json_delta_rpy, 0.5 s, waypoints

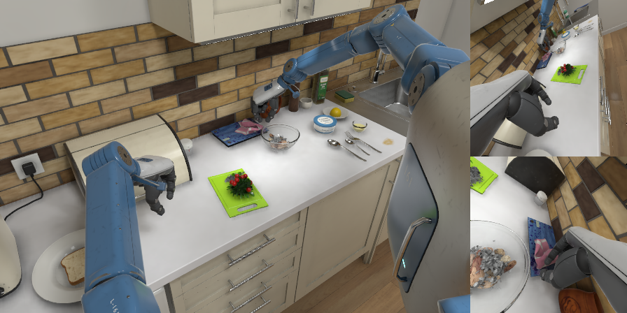R 514 -960 989, 3 -19 -98, 99 17 0, 3, tips 22 48 176, 22 83 178, 9 62 105, -14 57 94, -30 55 84. L 710 -229 1105, -2 -11 -99, 11 99 -11, 20, tips 21 -37 177, 22 -96 178, 9 -62 105, -14 -57 94, -30 -55 85. Camera 370 439 1765, 16 -80 -58, -98 -19 -2

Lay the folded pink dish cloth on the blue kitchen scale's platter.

{"right": {"position": {"x": 2.8, "y": 3.9, "z": -20.5}, "rotation": {"roll": 1.1, "pitch": -3.4, "yaw": 13.5}, "thumb": {"thumb_x": -0.1, "thumb_y": 0.8, "thumb_z": -0.8}, "index": {"index_x": -0.1, "index_y": 1.1, "index_z": 0.5}, "middle": {"middle_x": -0.2, "middle_y": 0.3, "middle_z": 0.2}, "ring": {"ring_x": -0.2, "ring_y": 0.2, "ring_z": 0.1}, "little": {"little_x": 0.3, "little_y": 0.0, "little_z": 1.3}}, "left": {"position": {"x": 0.2, "y": -0.1, "z": -0.1}, "thumb": {"thumb_x": -0.4, "thumb_y": 0.4, "thumb_z": -0.2}, "index": {"index_x": -0.4, "index_y": -0.4, "index_z": -0.1}, "middle": {"middle_x": 0.0, "middle_y": 0.1, "middle_z": -0.1}, "ring": {"ring_x": -0.1, "ring_y": -0.1, "ring_z": -0.1}, "little": {"little_x": 0.4, "little_y": -0.5, "little_z": -0.2}}}
